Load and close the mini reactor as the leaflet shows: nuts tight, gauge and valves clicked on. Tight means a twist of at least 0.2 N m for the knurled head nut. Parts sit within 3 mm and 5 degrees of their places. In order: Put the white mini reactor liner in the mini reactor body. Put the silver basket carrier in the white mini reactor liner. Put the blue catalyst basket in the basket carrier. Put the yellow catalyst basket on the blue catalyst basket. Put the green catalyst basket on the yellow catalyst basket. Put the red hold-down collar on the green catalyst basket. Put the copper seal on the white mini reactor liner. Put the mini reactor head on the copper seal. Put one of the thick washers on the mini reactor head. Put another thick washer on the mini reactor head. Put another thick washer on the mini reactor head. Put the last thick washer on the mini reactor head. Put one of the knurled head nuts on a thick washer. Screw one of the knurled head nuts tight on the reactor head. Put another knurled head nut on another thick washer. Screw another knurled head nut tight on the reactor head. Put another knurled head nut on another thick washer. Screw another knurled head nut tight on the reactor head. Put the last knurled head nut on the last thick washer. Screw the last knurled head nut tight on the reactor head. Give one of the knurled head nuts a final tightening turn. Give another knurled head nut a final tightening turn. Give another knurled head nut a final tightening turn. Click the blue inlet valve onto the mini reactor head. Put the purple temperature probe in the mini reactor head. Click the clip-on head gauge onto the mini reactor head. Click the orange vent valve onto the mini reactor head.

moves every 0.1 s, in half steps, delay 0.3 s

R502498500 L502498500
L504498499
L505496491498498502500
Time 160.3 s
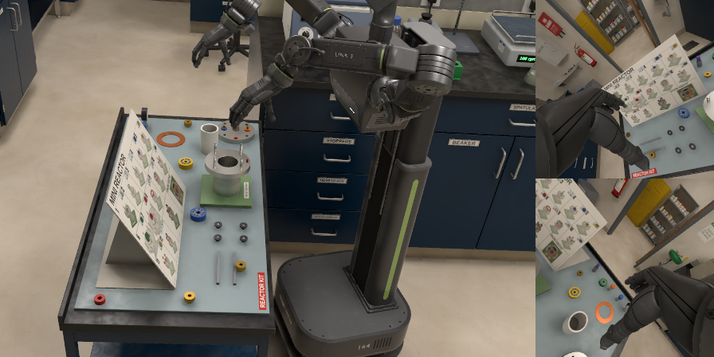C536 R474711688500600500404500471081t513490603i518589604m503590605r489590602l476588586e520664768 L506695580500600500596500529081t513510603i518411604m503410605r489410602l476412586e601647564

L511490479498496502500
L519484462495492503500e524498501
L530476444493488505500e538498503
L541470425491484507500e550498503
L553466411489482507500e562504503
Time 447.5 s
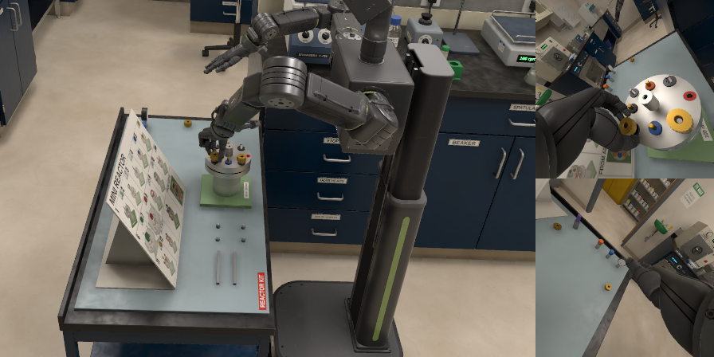C536 R488739723500600500400500495023t546587562i523620582m504626590r485622582l467603572e575695765 L483749621501600500555499417031t512483605i520439605m505439605r492467555l482467548e520656551

L496494498500364504500e461550530
L498494498500356504500e453524569
L502496500500354504500e454482616
L504498500500354502500e466446653
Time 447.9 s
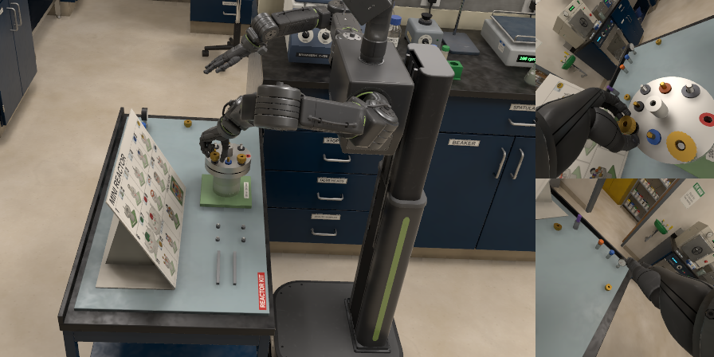C536 R487739723500600500400500495023t546587562i523620582m504626589r485622582l467603572e575695765 L482749620502600499586498449031t512483605i520439605m505439605r492467555l482467550e518667544

L504498498498354502500e485422675
L504498496496354502500t500494500i500504500m501505500e501422679
L503496494496352502500e510446662
Rm500499500 L504496496496372502500t500494500i500504500m500505500
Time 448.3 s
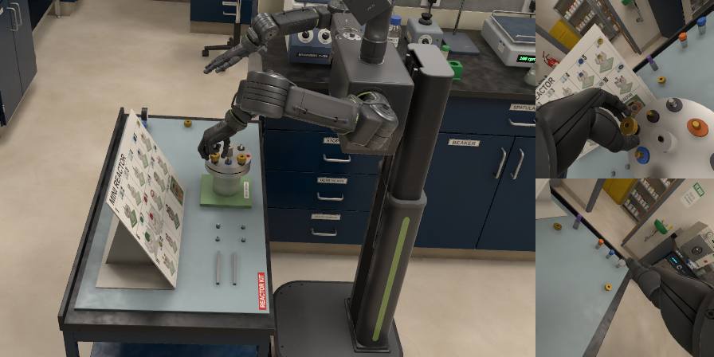C536 R487739723500600500400500495024t546587562i523620582m504626589r485622582l467603572e575695765 L482749621502600501597498526031t512483605i520439605m505439605r492467555l482467550e512667558

Rm500503496 L504496498498414500500t500499500i500504500m500505500
Li500504500m500505500
L502498498i500505500m500501499
Rm500503496 Lt501492499i500501500m500502499
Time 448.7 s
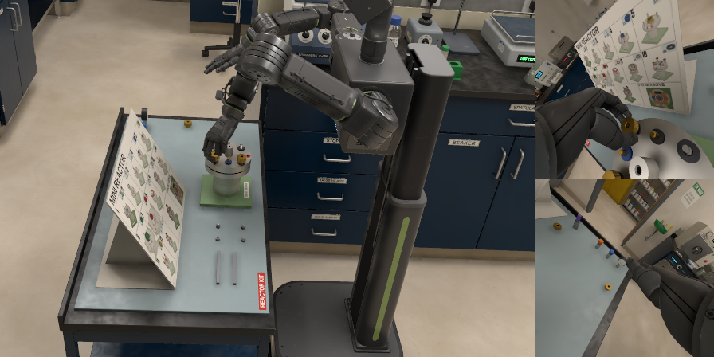C536 R488740724500600500400500495023t546587562i523620582m504625591r485622582l467603572e575695765 L482749620500600500552500585023t512479605i520443605m505444605r492467555l482467550e512657583

Lt502485496i499502499m500504498r500500498l500500498
Rm500499500 Lt502483495i499504498m500506498l501500498
Rm500503497 Lt502486496r500500497
L502498498500504500500t502486496i499507498m499508497l501499498
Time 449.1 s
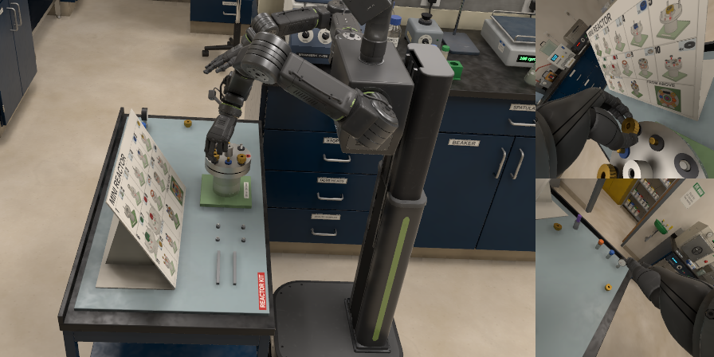C536 R487739723500600500400500495024t546587562i523620582m504626589r485622582l467603572e575695765 L482749620500600500542500591021t512479605i520445606m505446605r492467555l482467550e511658586

L500498498500540500500t502485496i499508498r500500498e509484491
Rm500500499 L498498498500584500500t503483495m499509497r500500498l500500498
Rm500500499 L498498498502620500500t503482495i499508498m500508497r500500498l500500498
Rm500500499 L500500498502638500500t503480494i499508498m500508497r500500498e504504389
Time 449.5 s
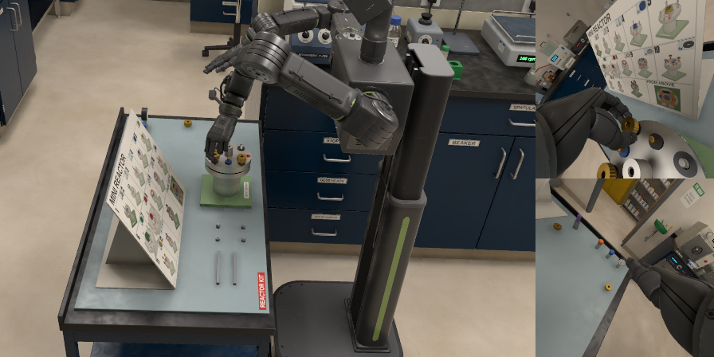C536 R488739723500600500400500495024t546587562i523620582m504628587r485622582l467603572e575695765 L482749620500600500543500590019t512477605i520445605m505447605r492467552l483467547e511658586

Rm500503496 L500500500502644500500r500500498l500500498e505522365
Rm500503496 L502500502502646500500r500499498l500499498e507552338
L502498502502646502500e518570333
L502498502502646502500e527578338
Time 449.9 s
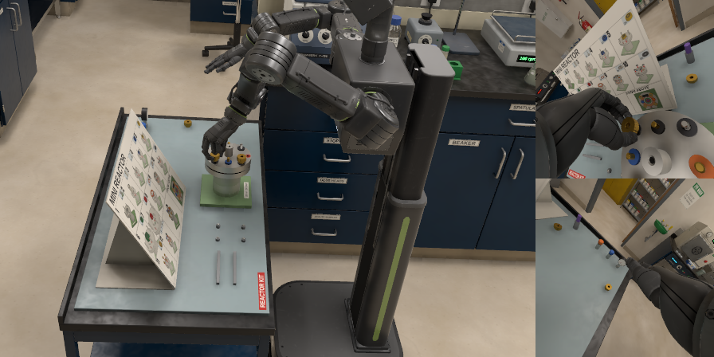C536 R488739723500600500400500495023t546587562i523620582m504626590r485622582l467603572e575695765 L482749620501600500587499548018t512478605i519446605m505448605r492467550l482466545e513655578

L504500500502646502500e534570366
L506500499502646502500r500499499l500499499e533536412
L506500499502630502500
L504498500504608504500i499510497m500509496e513482493
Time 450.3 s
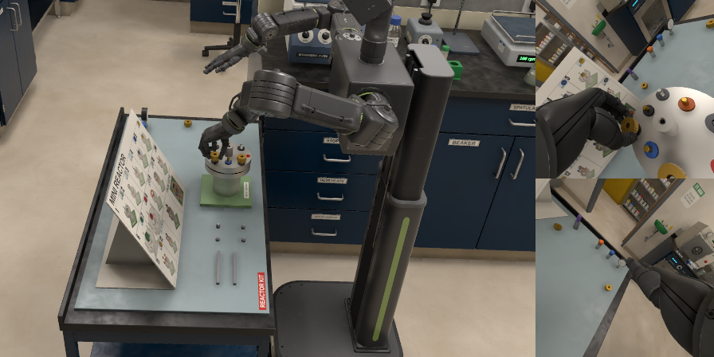C536 R487739723500600500400500495024t546587562i523620582m504626589r485622582l467603572e575696765 L482749620502600499596498471018t511478605i519446605m505448605r492466548l482466543e515663553

L500498500504590504500
L500500500504588504500t503483495m500511496r499499499
Rm500499500 L502500500502600502500
Rm500503496 L504500500502618500500
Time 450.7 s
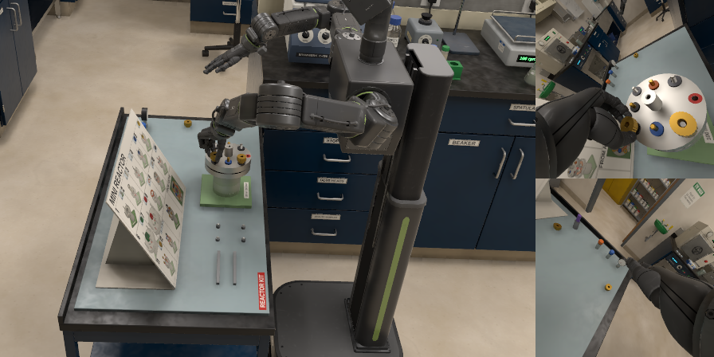C536 R487740723500600500400500495024t546587562i523620582m504626589r485622582l467603572e575695765 L482749620501600498554498416018t511476604i520445605m505446605r492465547l482465542e520665543

L506500499502634498500t502481494m500508497e464606520
L506500497504642498500
Rm500503496 L506498497504646498500e448556578
L508498497504638498500t501487496i499507498m500506497e448522594
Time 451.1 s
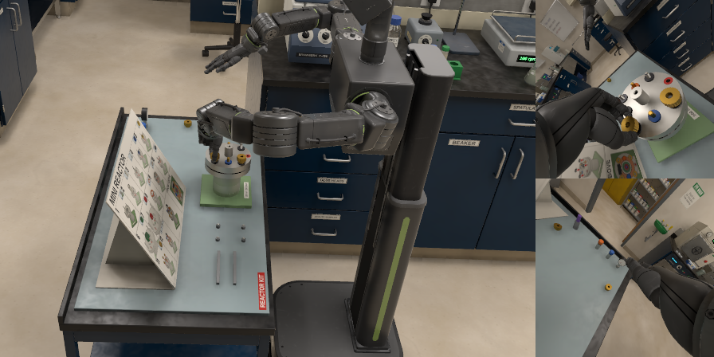C536 R488739723500600500400500495023t546587562i523620582m504625590r485622582l467603572e575695765 L481749621499600498502498400018t513477605i520445605m505448605r491464547l482465542e518679539

Rm500499500 L506498497502600498500t500496499i500502499m500502499e462498579
Rm500503497 L506498497500546498500t500501500i500499500m500500499
L504498498500474500500t501501500m500499500
L504500496500416500500t501502500i500498500m500498500e530480442
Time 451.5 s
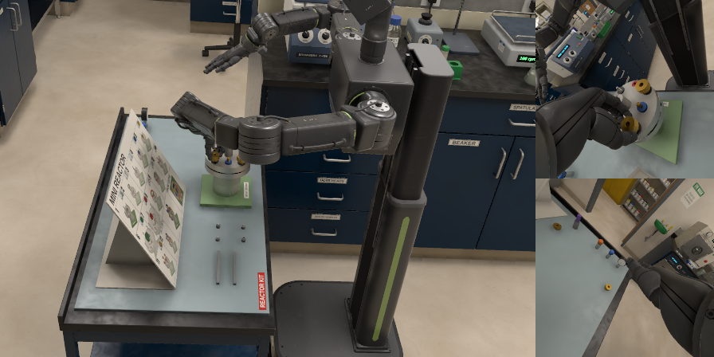C536 R487740723500600500400500495024t546587562i523620582m504626589r485622582l467603572e575695765 L482749621499600500432500427019t512477605i520445605m505447605r491464547l482465542e511690548

Rm500500499 L504500496500378500500t501502500i500497500m500498500
Rm500500499 L502498498500360500500t501505500i500494500m500493500r500500501l500500501e550444426
Rm500500499 L502498500502354500500t500504500i500497500m500494500r500501503l500501503
Rm500503496 L500496502504362502500t500502500m500495500r500502506l501502505e538376496
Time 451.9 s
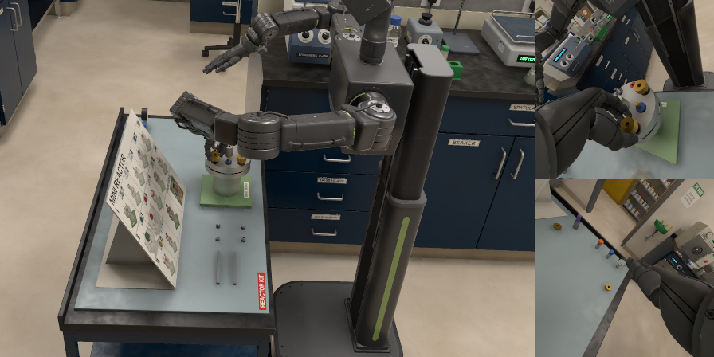C536 R487739723500600500400500495025t546587562i523620582m504628587r485622582l467603572e575696765 L482749621500600500442500419024t512480605i520443605m505444605r491464547l482465542e510688549

Rm500503496 L502494502506392501500m500499500r500500504l500501503
L504492502506426501500t500499500r500500502l501501504
L504494500504450500500m500501500r500500502l501501503
L504498498502462500500e508414570
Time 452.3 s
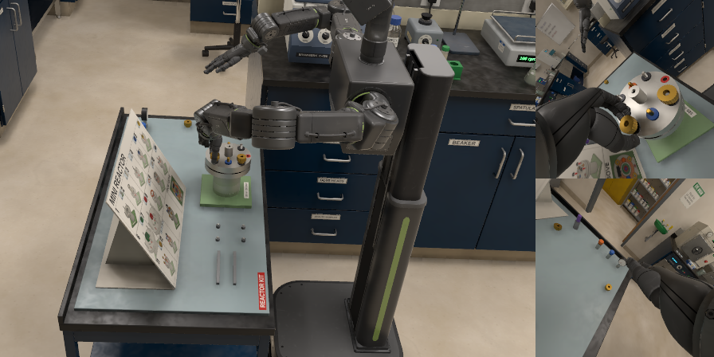C536 R488739723500600500400500495023t546587562i523620582m504626589r485622582l467603572e575695765 L481750621500600498515498401033t513483605i520439605m505438605r491466551l482466546e517676541

L503500494500466500500r500500502l500500501e506438558
L506500497500468498500l500500501
L506498497500468498500r500500501
L502498500500466500500
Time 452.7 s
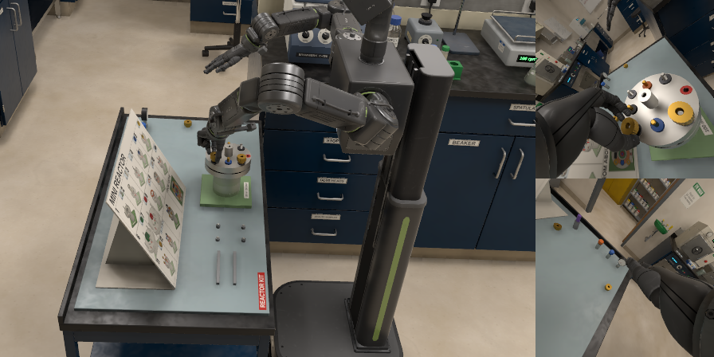C536 R487739723500600500400500495024t546587562i523620582m504626589r485622582l467603572e575695765 L482749621500600500544500410031t513482605i520439605m505438605r491466554l482467549e520658550

L500498498500450502500r500501501
L500498496500418502500
Rm500499500 L498496496500386502500
Rm500503496 L496494496502366504500e463552528
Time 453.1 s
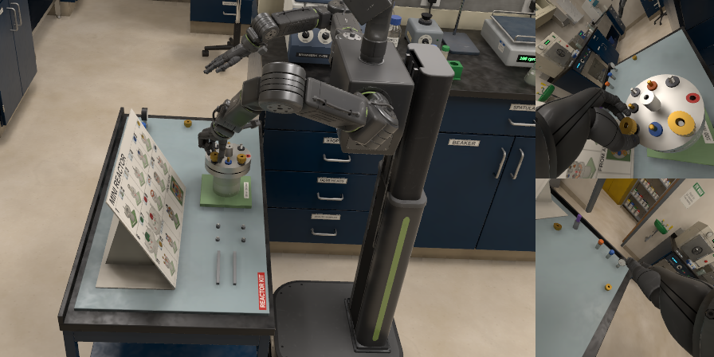C536 R488739723500600500400500495024t546587562i523620582m504626589r485622582l467603572e575695765 L482749621501600499559499419031t513482605i520439605m505438605r491466555l482467550e520658549

L496494498502356504500
L500496500500354504500e454484612
Rm500503496 L504500500500354502500e464444653
Rm500499500 L504498498498356502500e483420675
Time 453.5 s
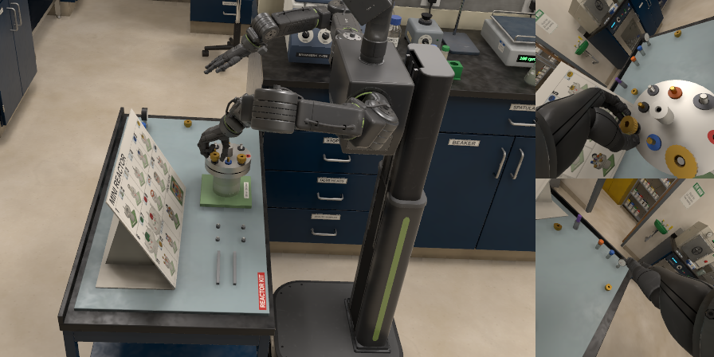C536 R488739723500600500400500495023t546587562i523620582m504625590r485622582l467603572e575695765 L482749620501600500594498466031t513482605i520439605m505438605r491466555l482467550e517669545

Rm500502497 L504498496496354502500t500494500i500505500m500505500e499424679
Rm500503496 L504496496496354500500e510444662
L504496496498374500500t500494500i500505500m500505500
L504496498498416500500t500499499i500505500m500505500
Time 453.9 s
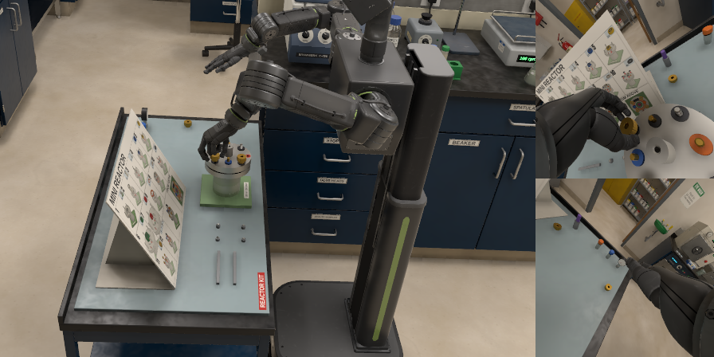C536 R487739723500600500400500495023t546587562i523620582m504625591r485622582l467603572e575695765 L482749621501600501590499544031t513482605i520439605m505439605r491466555l482467550e511664565

Rm500503496 L502498498i500505500m500505500
Li500501500m500505500
L502500498500494500500t502494499i500502499m500501499
Lt502486497i499504498m500503498r500500498l500500498
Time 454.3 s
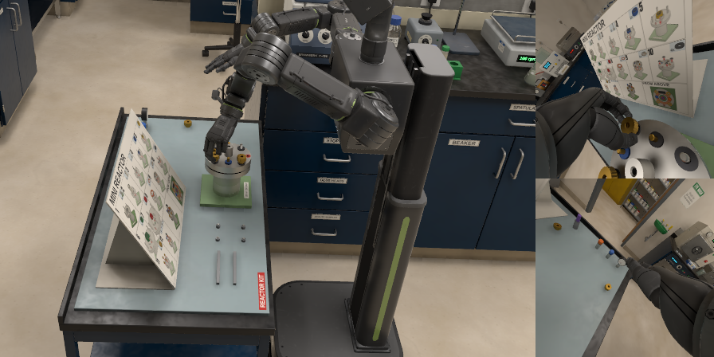C536 R488739723500600500400500495023t546587562i523620582m504626590r485622582l467603572e575695765 L482749620500600500547500588022t511480605i520445606m505445606r491466555l482467550e511658584

Lt503480495i499507498m500506497
Lt503479494i498508497m500508496r500500497l501500498
L502498498500506500500t502483496i499507498m500507497l501499498
L502498498500540500500t502487497i499506499m500506498r500500498e507484489
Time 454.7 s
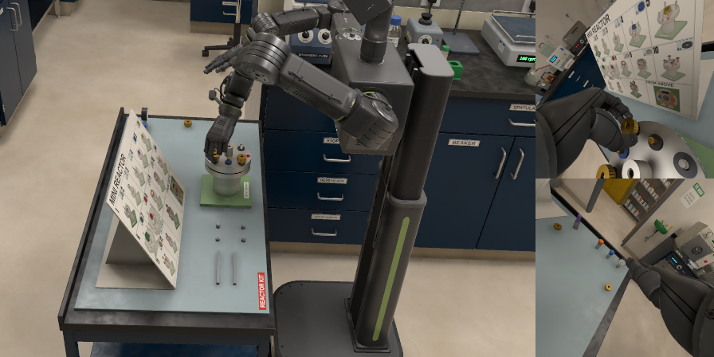C536 R488739723500600500400500495023t546587562i523620582m504626589r485622582l467603572e575695765 L482749620500600500543500590020t511479604i520447605m505446605r491466554l482467549e511658586

L502498498500584500500t502486497r500500498l500500498
L502498498500618500500t502485496i499506498r500500498l500500498
L502500500500636500500t502483495i499507497m499506497r500500498e504508391
Rm500499500 L502500500500642500500t502481494m499507497r500500498l500499498e505524365
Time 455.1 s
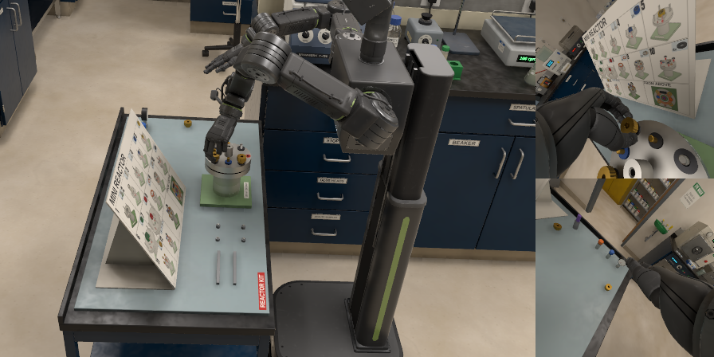C536 R487739723500600500400500495024t546587562i523620582m504626589r485622582l467603572e575695765 L482749620500600500552500585020t512479605i520447605m505446605r492466552l482466547e511658586

Rm500503496 L502500500502646500500t502480494i499508498r500499498e508554336
L502498500502646502500l500499498e520568333
L502498500502646502500r500499499e529576340
Rm500503496 L504500500502646502500e536568367
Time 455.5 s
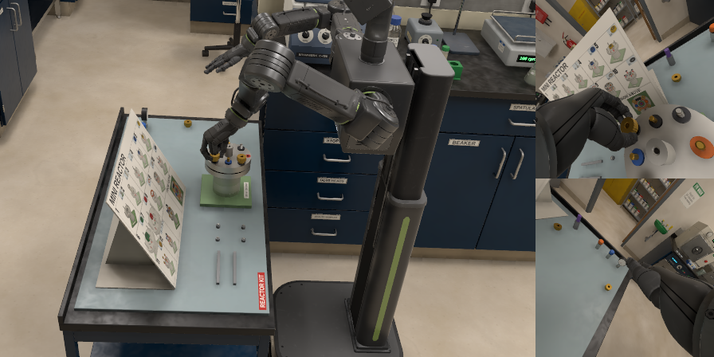C536 R488739723500600500400500495023t546587562i523620582m504625591r485622582l467603572e575695765 L482749620501600500596499529019t512479604i520447605m505447605r492466549l482466544e513656572

L504500500502644502500e533534416
Rm500499500 L504500500502628502500t501482495i498509497m500508497r500499499
Rm500503497 L502498500502606504500e512480497
L500498500504588504500
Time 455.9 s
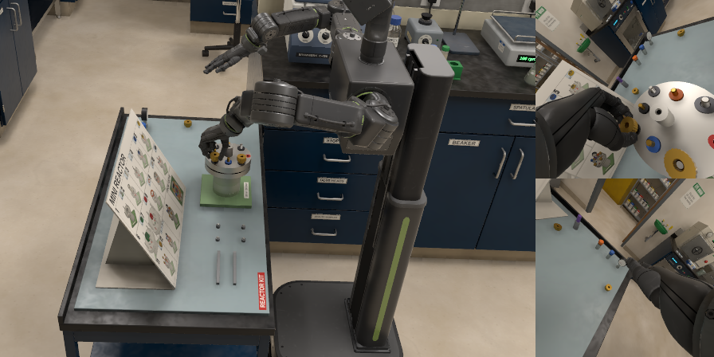C536 R487739723500600500400500495024t546587562i523620582m504626589r485622582l467603572e575695765 L482749621502600499587498451019t512478604i521446605m504446605r492465548l482465543e516666547

L498498500502584502500
Rm500500499 L500498498502598500500
Rm500500499 L502498498502614500500
Rm500500499 L504498498504630498500e467608514
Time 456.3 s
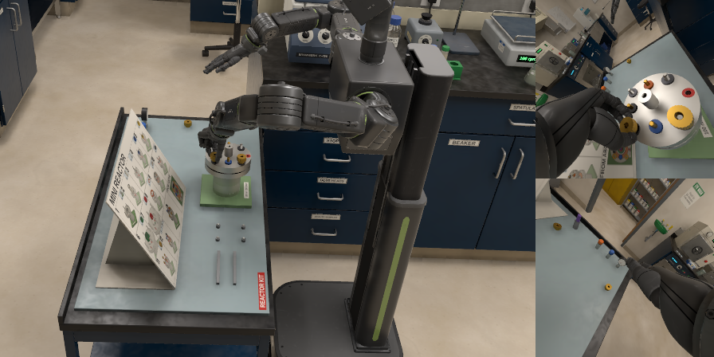C536 R488740723500600500400500495024t546587562i523620582m504628587r485622582l467603572e575695765 L482749621500600499544499410019t511478604i520446605m504446605r492465547l482465543e520666543

Rm500503496 L506498497504640498500
Rm500503496 L506498499504646498500e448554578
L506498499504640498500t500488497i499509498m500506498r500499500e448524594
L506498499504604500500t500496499i500503499m500502499r500499500
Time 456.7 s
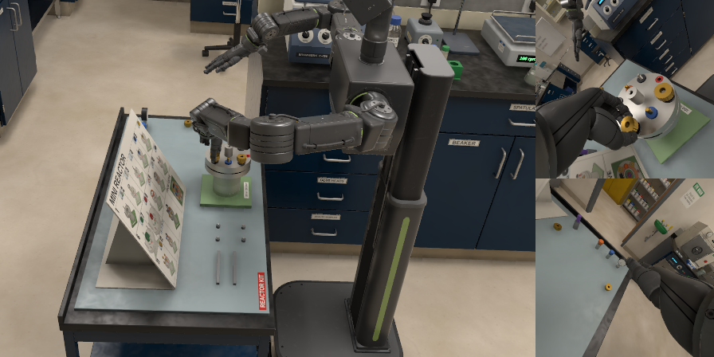C536 R487739723500600500400500495023t546587562i523620582m504626590r485622582l467603572e575695765 L482749621500600498485498401018t512477604i520445605m504447605r492465547l482465543e517683539

Lt501500500i500499500m500499500r500501500
L506498497500524500500t501501500i500498500r500501500
Lt500501500i500497500m500498500e495492513
Lt500501500i500497500m500497500
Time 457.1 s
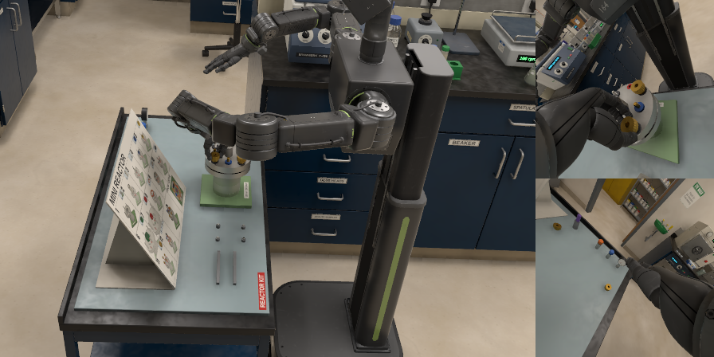C536 R487740723500600500400500495024t546587562i523620582m504626589r485622582l467603572e575695765 L482749621500600500425500434020t512478605i521445605m504447605r492464547l482465543e509689551

Lt501503500i500495500m500494500r500500501l500500501
Lt501503499m501495500r500502502l501502502
Rm500499500 Lr500501505l500502504
Rm500503496 Lt500501500i499499500l500501503
